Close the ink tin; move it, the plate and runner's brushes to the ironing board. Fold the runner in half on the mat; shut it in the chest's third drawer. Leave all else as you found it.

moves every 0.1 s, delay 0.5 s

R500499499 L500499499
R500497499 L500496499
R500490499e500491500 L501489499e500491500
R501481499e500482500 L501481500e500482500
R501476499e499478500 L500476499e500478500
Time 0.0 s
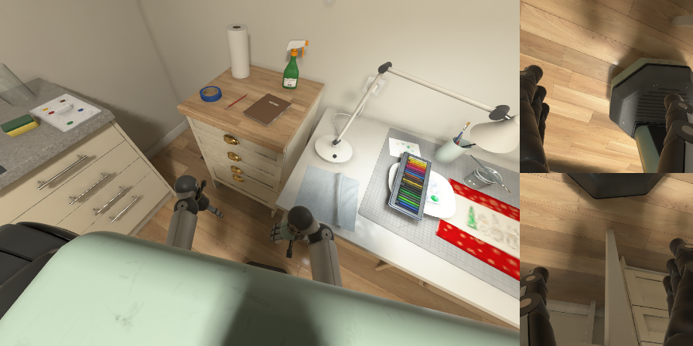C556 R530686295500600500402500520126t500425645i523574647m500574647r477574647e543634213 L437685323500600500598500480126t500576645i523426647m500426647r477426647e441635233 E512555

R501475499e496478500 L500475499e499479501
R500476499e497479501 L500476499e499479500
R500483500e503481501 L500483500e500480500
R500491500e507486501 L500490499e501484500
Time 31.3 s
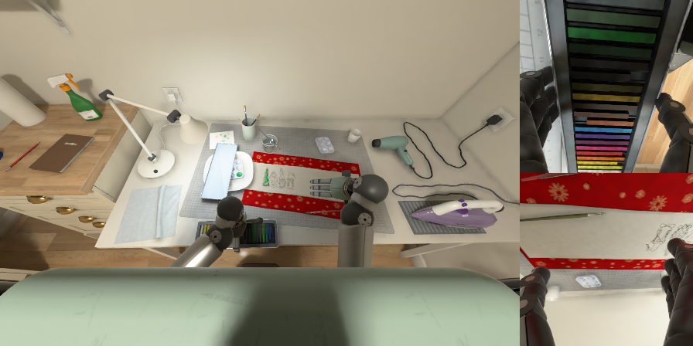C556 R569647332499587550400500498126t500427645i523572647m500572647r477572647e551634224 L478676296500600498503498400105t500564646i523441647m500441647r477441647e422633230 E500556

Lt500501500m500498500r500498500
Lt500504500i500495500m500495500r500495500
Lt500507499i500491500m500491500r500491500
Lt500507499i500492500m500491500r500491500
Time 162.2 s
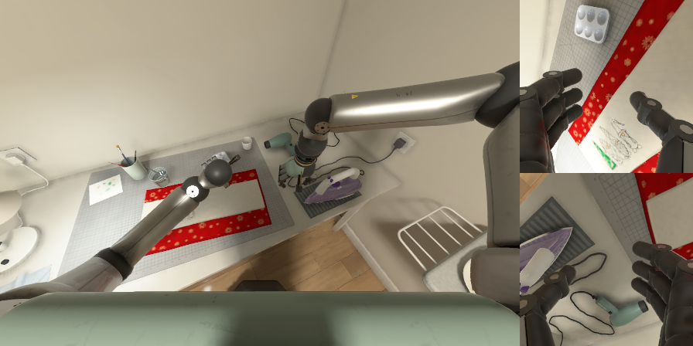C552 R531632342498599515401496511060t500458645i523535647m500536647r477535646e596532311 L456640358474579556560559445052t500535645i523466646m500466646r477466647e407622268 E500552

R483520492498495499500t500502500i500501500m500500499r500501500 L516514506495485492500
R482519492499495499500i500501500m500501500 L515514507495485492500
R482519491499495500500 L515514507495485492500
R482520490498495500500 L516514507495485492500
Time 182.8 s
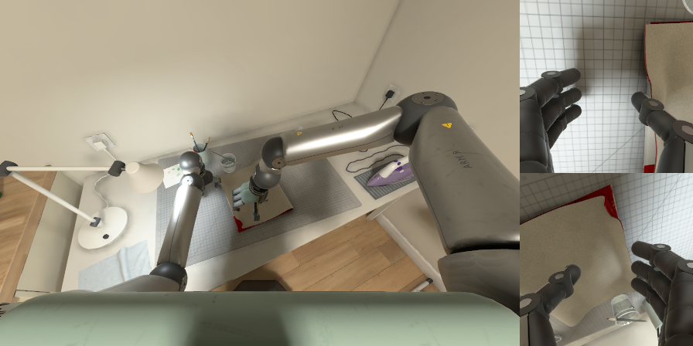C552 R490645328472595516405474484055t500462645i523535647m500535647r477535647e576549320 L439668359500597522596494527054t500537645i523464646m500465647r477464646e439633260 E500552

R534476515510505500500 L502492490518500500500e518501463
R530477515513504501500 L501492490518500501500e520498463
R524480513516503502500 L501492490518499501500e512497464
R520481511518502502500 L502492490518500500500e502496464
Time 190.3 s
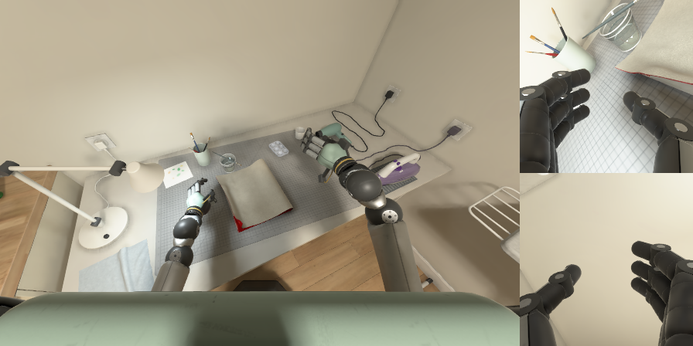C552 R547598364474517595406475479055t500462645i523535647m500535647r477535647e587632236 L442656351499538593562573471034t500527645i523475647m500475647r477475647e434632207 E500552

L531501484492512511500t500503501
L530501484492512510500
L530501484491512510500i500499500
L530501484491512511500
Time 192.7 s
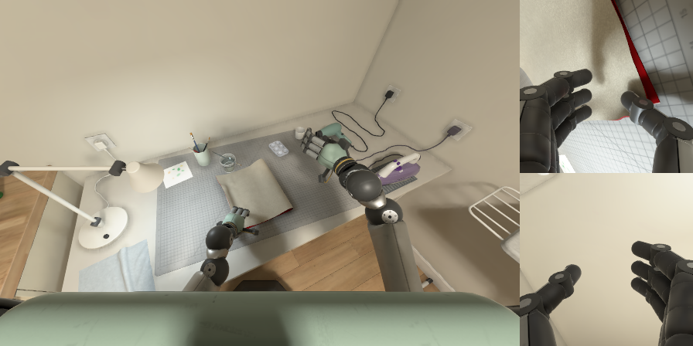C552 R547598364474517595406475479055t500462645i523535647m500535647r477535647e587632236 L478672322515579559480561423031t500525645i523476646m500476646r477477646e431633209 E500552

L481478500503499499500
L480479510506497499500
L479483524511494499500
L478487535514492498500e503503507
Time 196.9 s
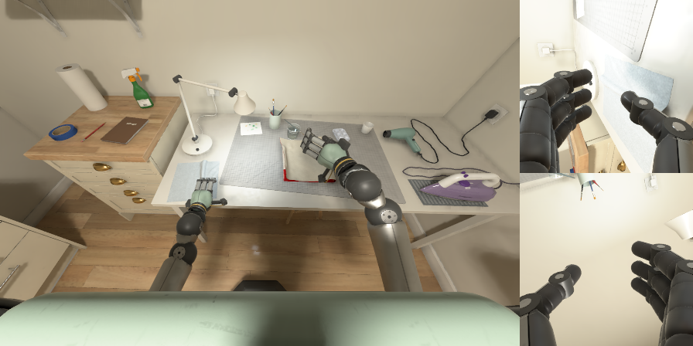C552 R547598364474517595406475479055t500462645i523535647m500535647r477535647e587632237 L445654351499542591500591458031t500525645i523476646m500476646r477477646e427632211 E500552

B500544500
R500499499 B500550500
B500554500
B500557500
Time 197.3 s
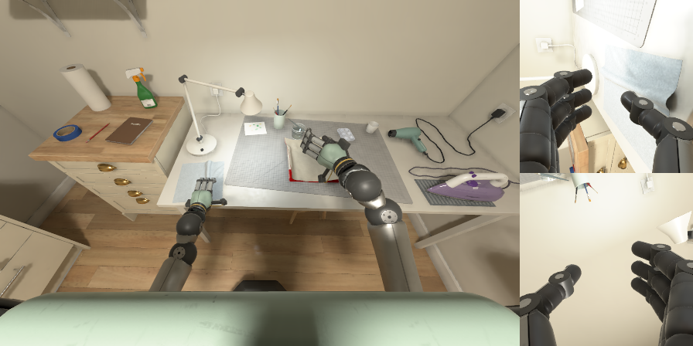C552 R547598364474517595406475478055t500462645i523535647m500535647r477535647e588632236 L445654351499542591500591458031t500525645i523476646m500476646r477477646e428632210 E500552

B500561500
B500566500
B500570501
B500571501
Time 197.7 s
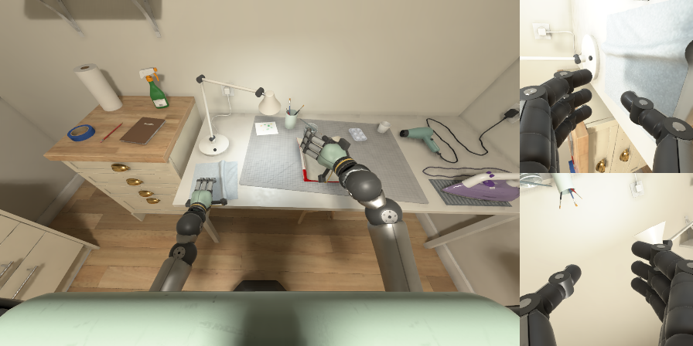C552 R547598364474517595406474479055t500462645i523535647m500535647r477535647e589632236 L445654351499543591500591457031t500525645i523476646m500476646r477477646e429632210 E500552

B500571500
B500572500
B500574500
B500572500
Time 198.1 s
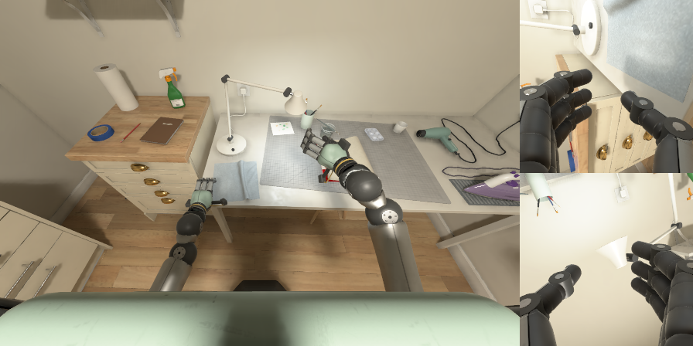C552 R547598364474517595406474479055t500462645i523535647m500535647r477535647e590632236 L445654351499542591500591458031t500525645i523476646m500476646r477477646e430632210 E500552

B500572500
B500569500
B500568500
B500565500
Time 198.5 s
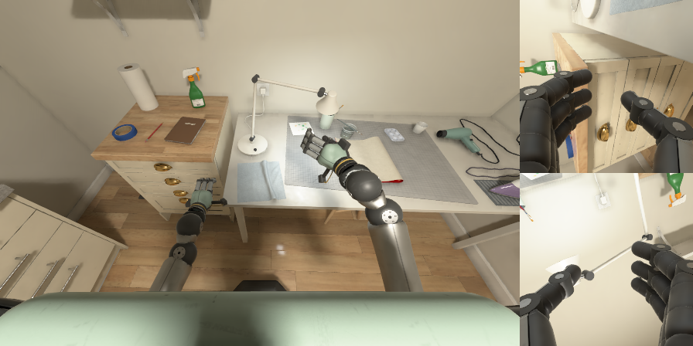C552 R547598364474517595406475479055t500462645i523535647m500535647r477535647e591632236 L445654351499542591500591458031t500525645i523476646m500476646r477477646e431632210 E500552

B500560501
B500556501
B500551500
B500546500
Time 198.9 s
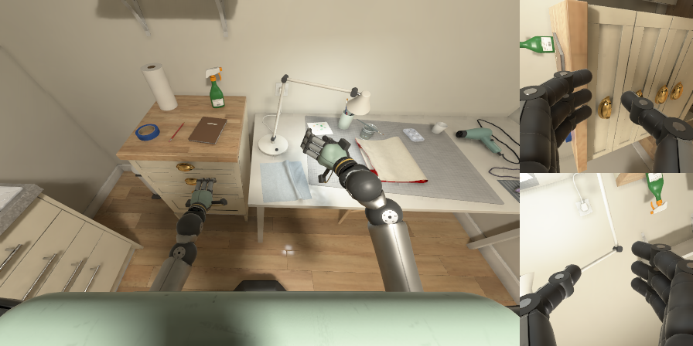C552 R547598364474517595406475479055t500462645i523535647m500535647r477535647e591632236 L445654351499542591500591458031t500525645i523476646m500476646r477477646e431632210 E500552

B500542500
B500535500
B500529500
B500523500
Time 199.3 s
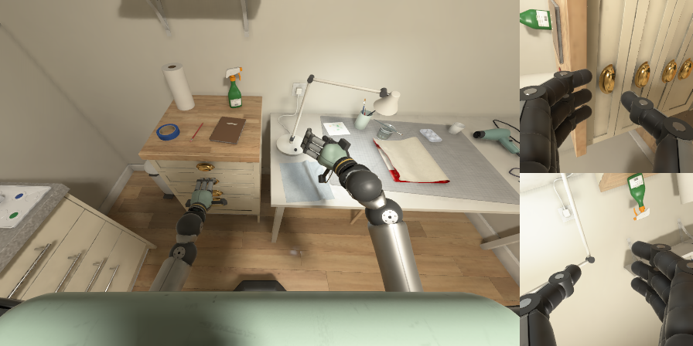C552 R548598364474517595406475479055t500462645i523535647m500535647r477535647e591632236 L446654351499542591500591458031t500525645i523476646m500476646r477477646e431632210 E500552

B500516500
B500509500
hold
hold
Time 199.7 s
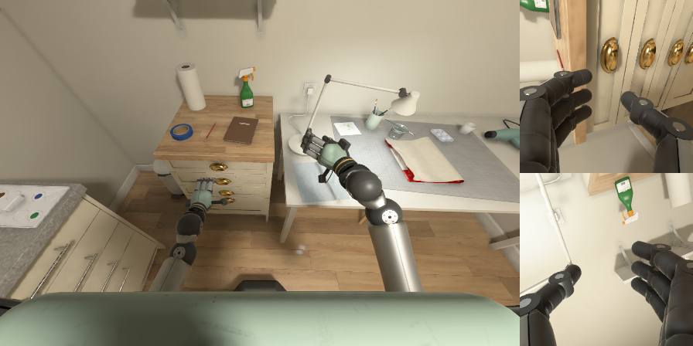C552 R548598364474517595406475479055t500462645i523535647m500535647r477535647e590632236 L446654351499542591500591458031t500525645i523476646m500476646r477477646e430632210 E500552

hold
hold
hold
L502506504503500500500t500501500i500499500m500499500r500498500
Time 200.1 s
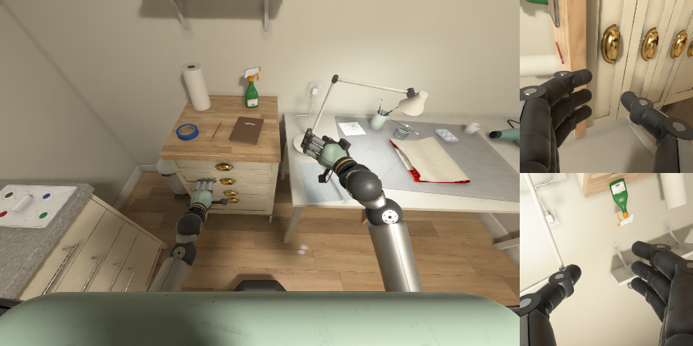C552 R548598364474517595406475479055t500462645i523535647m500535647r477535647e588632236 L446654351499542591500591458031t500525645i523476646m500476646r477477646e428632210 E500552

L505513509507500500500t500505500i500495500m500495500r500495500
L509521515510500500500t500508500i500492500m500492500r500492500
L511527520513501499500t500510500i500491500m500491500r500491500
L512531522515501499500t500507500
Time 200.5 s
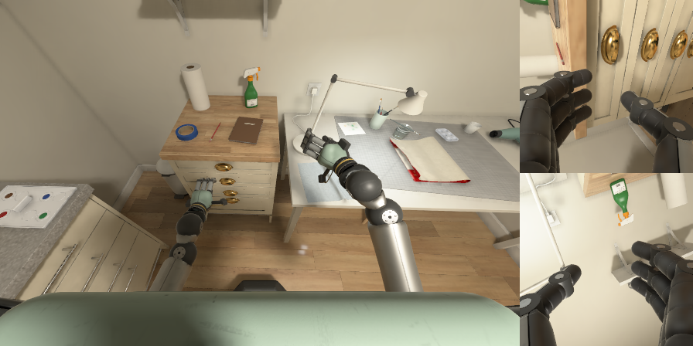C552 R547598364474517595406475479055t500462645i523535647m500535647r477535647e587632236 L445654351499542591500591458031t500525645i523476646m500476646r477477646e427632210 E500552

L512531522515500500500
L512530521514500500500
L512528521514501500500
L510523517512501500500
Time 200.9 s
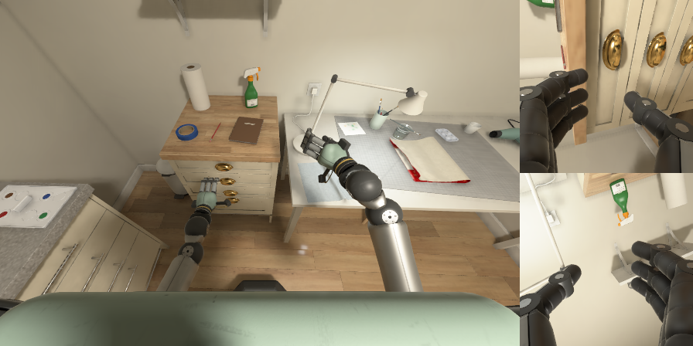C552 R547598364474517595406475479055t500462645i523535647m500535647r477535647e587632236 L448661356499532595500595468042t500530645i523470647m500471646r477471647e429633213 E500552

L507516512508500500500
L503509505504500499500
hold
L499499499
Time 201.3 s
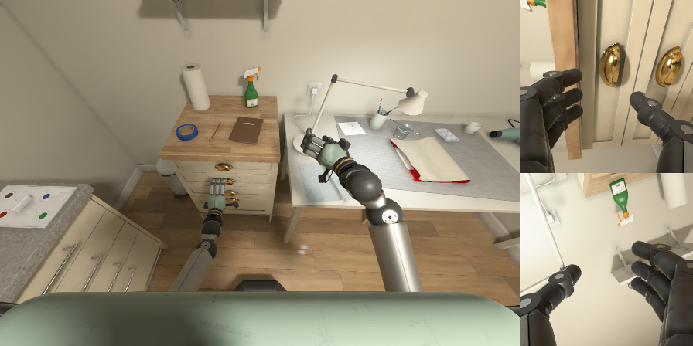C552 R547598364474517595406475479055t500462645i523535647m500535647r477535647e587632236 L453674367500510599500599490051t500535645i523466646m500466646r477466646e435636224 E500552

hold
hold
hold
R500500499 L500500499
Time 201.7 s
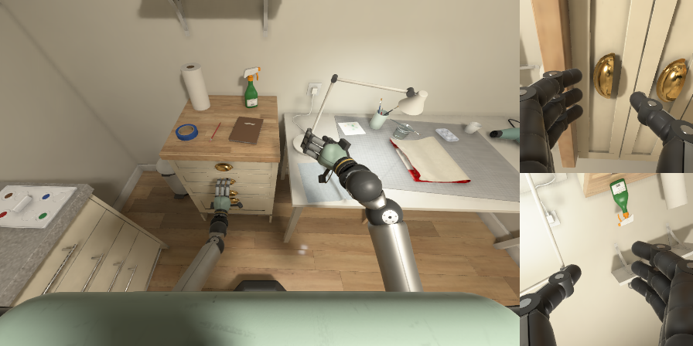C552 R547598364474517595406475479055t500462645i523535647m500535647r477535647e587632235 L456680371501500600500600500051t500536645i523466646m500466646r477466646e440637235 E500552

R500503499e500504501 L500503499e500504501
R499508499e500509501 L500507499e500509501
R499512499e500514501 L499512500e500514500
R499516499e500518501 L499516500e500518500
R500519499e500520501 L500520499e500520501
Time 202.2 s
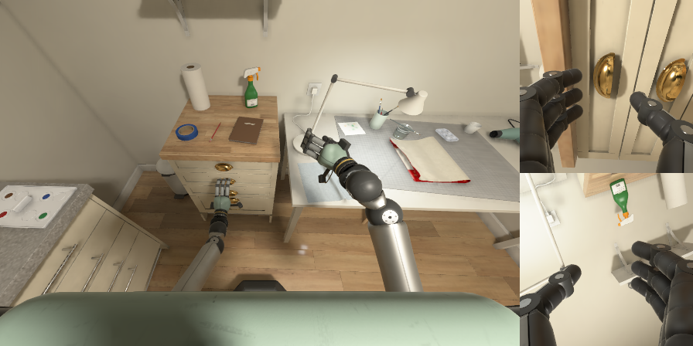C552 R547598364474517595406475479055t500462645i523535647m500535647r477535647e587632235 L456680371501500600500600500051t500536645i523466646m500466646r477466646e440637235 E500552

R500522499e499521499 L500523499e500520502
R500526499e498522497 L500526499e501521504
R499524499e498522498 L500524499e501521503
R499520499e499521500 L500520499e501521501
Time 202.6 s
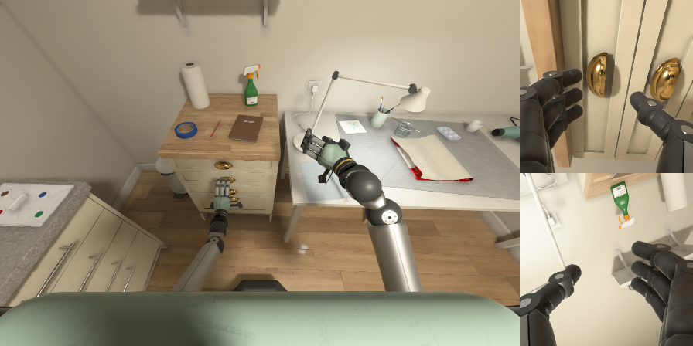C552 R547598364474517595406475479055t500462645i523535647m500535647r477535647e587631235 L456680371501500600500600500051t500536645i523466646m500466646r477466646e440636235 E500552

R499519499e500521501 L499520499e500521500
R500520499e500521501 L499521499e500521500
R500519499e500521501 L499519499e500521500
R500520499e500521501 L500519499e500521500
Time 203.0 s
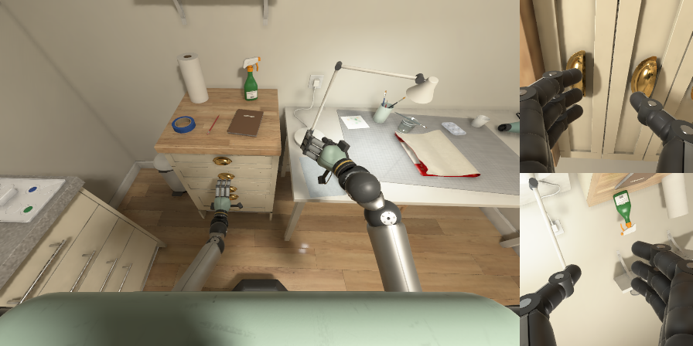C552 R547600364474517595406475478055t500462645i523535647m500535647r477535647e587631234 L456682371501500600500600500051t500536645i523466646m500466646r477466646e440636236 E500552

R499520499e500521500 L500521499e500521501
R499520499e500521501 L500520500e500521501
R500520499e500521500 L500520500e500521501
R500519499e500521501 L500520499e500521500
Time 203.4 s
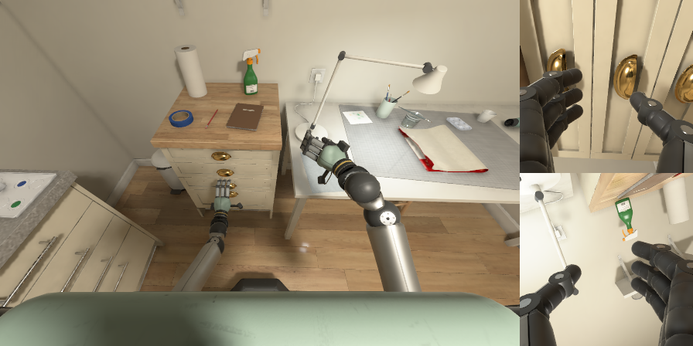C552 R547600364474517595406475479055t500462645i523535647m500535647r477535647e587631234 L456682371501500600500600500051t500536645i523466646m500466646r477466646e441636236 E500552

R500520499e500521501 L499521499e500521500
R499519499e500521501 L499519499e500521500
R499520499e500521500 L500520500e500521501
R499520499e500521500 L500521500e500521501
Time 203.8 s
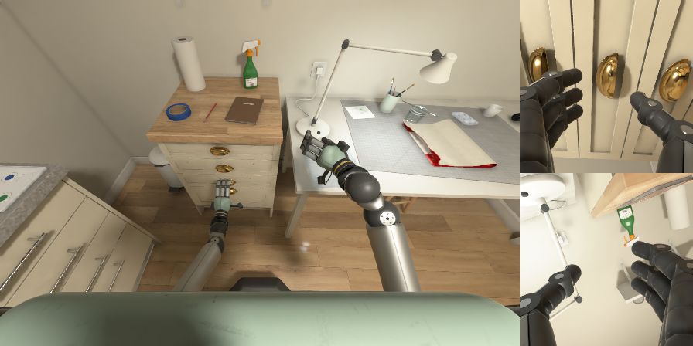C552 R547600364474517595406475479055t500462645i523535647m500535647r477535647e587631234 L456681371501500600500600500051t500536645i523466646m500466646r477466646e441636236 E500552

R500521499e500521500 L500520499e500521501
R500519499e500520501 L500519499e500520500
R500519499e500520501 L499519499e500521500
R500518499e501521502 L499519500e500521500
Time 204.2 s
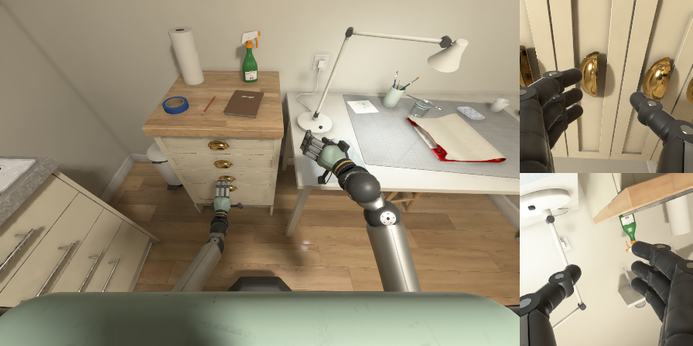C552 R547600364474517595406475479055t500462645i523535647m500535647r477535647e587631234 L456681371501500600500600500051t500536645i523466646m500466646r477466646e441636236 E500552

R500519499e500521501 L500519500e500521500
R499520499e500521501 L500520499e500521500
R499520499e500521501 L500520499e500521500
R499520499e500521501 L500520499e500521500
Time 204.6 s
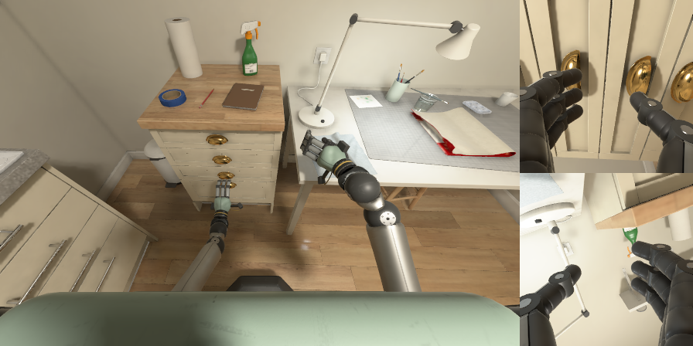C552 R547600364474517595406475479055t500462645i523535647m500535647r477535647e587631234 L456682371501500600500600500051t500536645i523466646m500466646r477466646e441636236 E500552

R500517499e501520503 L500517500e499521499
R500513499e502519505 L499513500e499520497
R500508499e502512504 L499508499e499513498
Re501505502 L500504499e500505500
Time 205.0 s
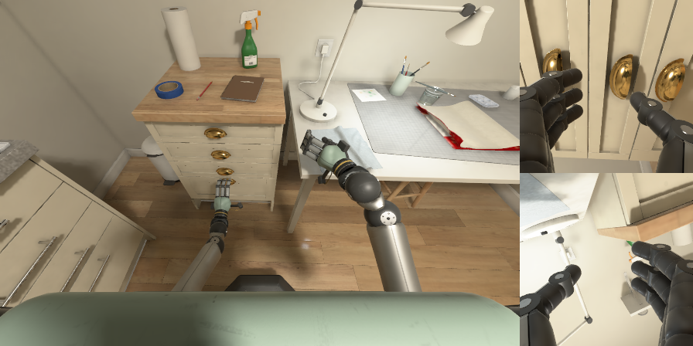C552 R547600364474517595406475479055t500462645i523535647m500535647r477535647e587631234 L456681371501500600500600500051t500536645i523466646m500466646r477466646e441636236 E500552

hold
hold
R499501500 L499499501
L497499507
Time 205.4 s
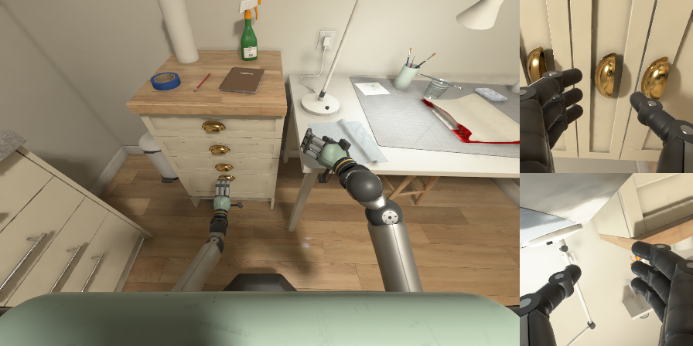C552 R547598364474517595406475479055t500462645i523535647m500535647r477535647e587631235 L456680371501500600500600500051t500536645i523466646m500466646r477466646e440636236 E500552

L495499515
L492499523
L489498530
L489497533
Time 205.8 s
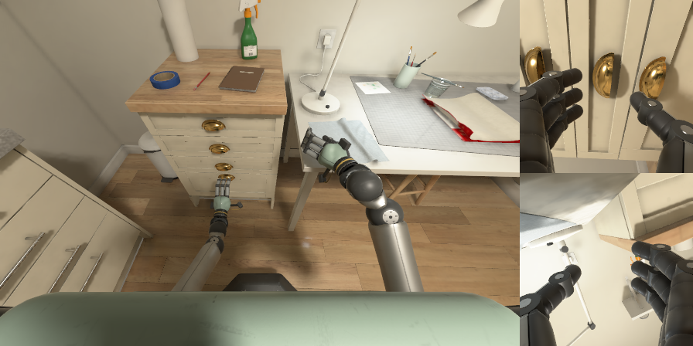C552 R547598364474517595406475479055t500462645i523535647m500535647r477535647e587632236 L456680371501500600500600500051t500536645i523466646m500466646r477466646e440637235 E500552

L491498532
L494498528
L497499523
L499499516
